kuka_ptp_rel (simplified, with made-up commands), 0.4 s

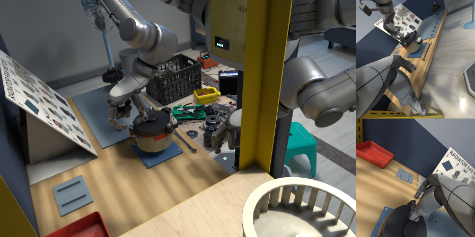R joints 112 31 -99 97 -103 80 -66, 587 14 111, 0 -1 -100, 91 -40 0, 7, tips 17 34 123, 18 67 124, 7 47 79, -11 43 71. L joints 103 97 -126 128 -70 23 153, 429 265 67, 0 0 -100, -56 83 0, 104, tips 9 10 133, 26 -112 134, 7 -112 135, -11 -43 71. Torso joints 660. Base. Camera 901 583 553, -53 -63 -56, -72 69 -8

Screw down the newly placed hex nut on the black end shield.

R: PTP_REL {A1 -1.11, A2 4.59, A3 0.66, A4 4.36, A5 -4.51, A6 -8.65, A7 -11.86}
R: GRIP(7.8)
L: GRIP(103.1)
